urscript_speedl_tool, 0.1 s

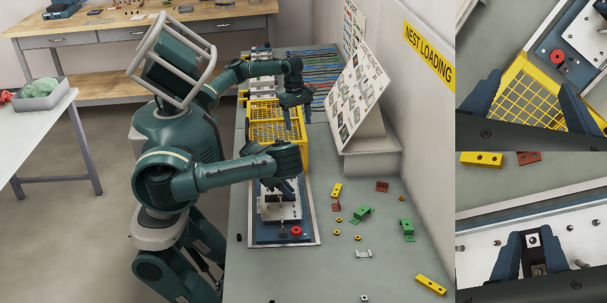R 115 925 1198, 58 82 -3, -5 0 -100, 25. L 173 774 1399, 7 98 -16, -92 0 -39, 70. Base. Camera 986, -6 52 85, 99 11 0

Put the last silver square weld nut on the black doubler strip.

speedl(in_tool([0.093, 0.021, -0.128, 0.00, 0.00, 0.00]), a=5) # right
rq_move(196) # right
speedl(in_tool([0.000, 0.000, 0.000, 0.00, 0.00, 0.00]), a=5) # left
rq_move(94) # left
set_base([0.000, 0.000, 0.00])
